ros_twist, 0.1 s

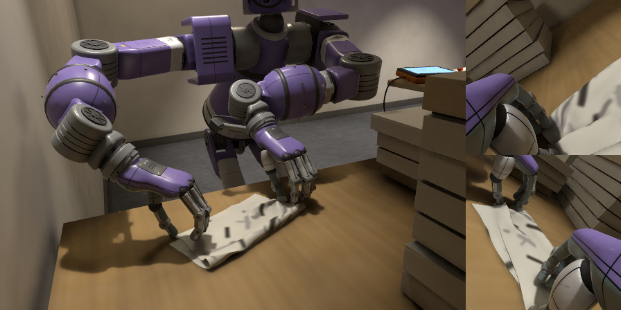R 565 -376 20, 9 17 -98, 47 86 19, 30, tips 15 24 124, 21 70 125, 4 70 125, -13 70 121. L 536 -167 20, 25 6 -97, -93 -24 -26, 28, tips 15 -27 124, 21 -70 126, 4 -70 125, -12 -71 122. Camera 1078 -459 331, -89 30 -34, 34 94 -6

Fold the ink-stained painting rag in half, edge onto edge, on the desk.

right_twist: {linear: {x: 0.010, y: -0.012, z: -0.003}, angular: {x: 0.00, y: 0.00, z: 0.00}}
right_gripper: {position: 0.034}
right_thumb: {thumb_x: 0.000, thumb_y: 0.000, thumb_z: 0.000}
right_index: {index_x: 0.000, index_y: 0.000, index_z: 0.000}
right_middle: {middle_x: 0.000, middle_y: 0.000, middle_z: 0.000}
right_ring: {ring_x: 0.000, ring_y: 0.000, ring_z: 0.000}
left_twist: {linear: {x: -0.025, y: -0.008, z: 0.005}, angular: {x: 0.00, y: 0.00, z: 0.00}}
left_gripper: {position: 0.043}
left_thumb: {thumb_x: -0.002, thumb_y: 0.017, thumb_z: 0.003}
left_index: {index_x: 0.000, index_y: 0.000, index_z: 0.000}
left_middle: {middle_x: 0.000, middle_y: 0.000, middle_z: 0.000}
left_ring: {ring_x: 0.000, ring_y: 0.000, ring_z: 0.000}
